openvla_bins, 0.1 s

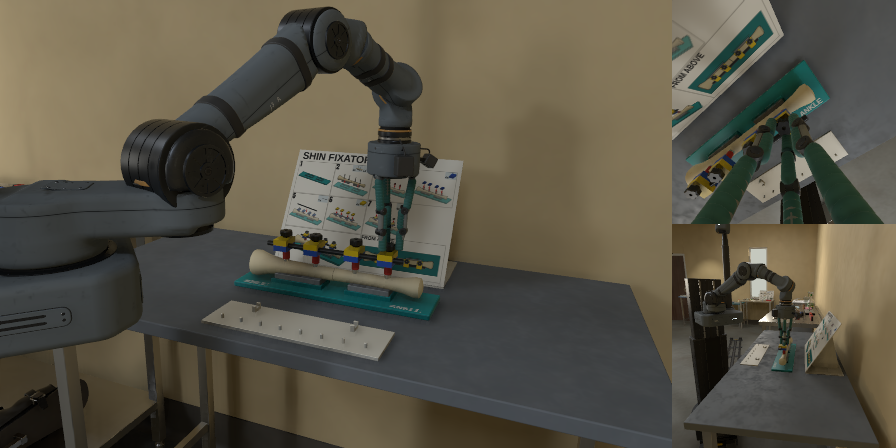R 106 37 1023, -2 97 26, 95 10 -29, 24. Base. Camera 1273, 2 -97 -26

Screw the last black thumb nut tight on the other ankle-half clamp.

128 128 128 128 128 128 28 128 128 128
